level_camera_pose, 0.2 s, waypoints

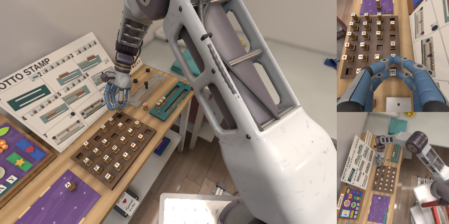R -219 504 422, -30 82 -48, -85 0 52, 0, tips 18 -3 146, 18 7 146, -18 12 146, -18 -13 146. Base. Head 2 52. Camera 578, 0 79 61, 100 0 0
R445626355470582452415500552000t500500500i500500500m500500500r500500500 B500500500 E500500

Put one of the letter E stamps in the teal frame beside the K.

R452621359470582451415500553000t500516491i500477487m500477488r500523488 E501500
